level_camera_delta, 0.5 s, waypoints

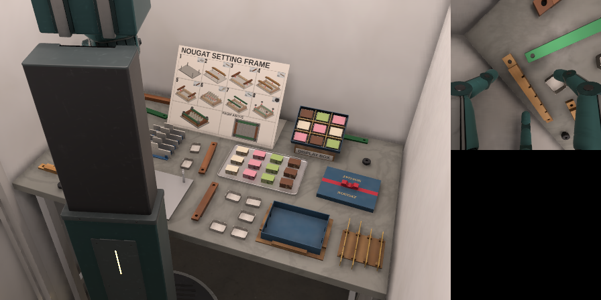R -476 950 1534, 0 100 0, 10 0 -100, 107, tips 0 -62 153, 53 31 153, -54 31 153. Base. Camera 1012, 0 63 78, 100 0 0

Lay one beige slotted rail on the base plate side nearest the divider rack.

R499547500500500500501t500500500i500500500m500500500 B500500500
